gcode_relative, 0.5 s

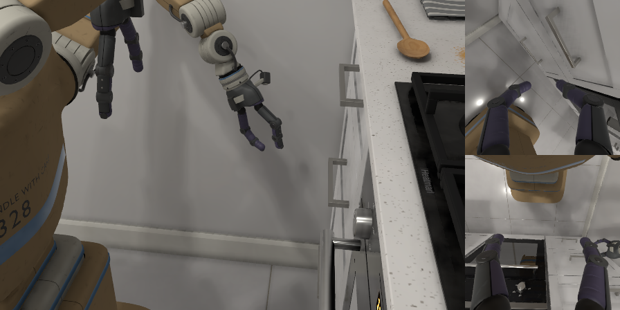R 279 54 905, 0 0 -100, 0 100 0, 126, tips 0 -74 146, 0 74 147. L 470 376 621, 49 -16 -86, 69 -54 49, 42, tips 0 31 146, 0 -27 146. Camera 543 -623 1245, -13 83 -55, 99 15 0

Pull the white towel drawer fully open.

T2 G91 G1 X54.6 Y-10.1 Z-22.6 A-8.1 B-6.1 C16.6 S43.8
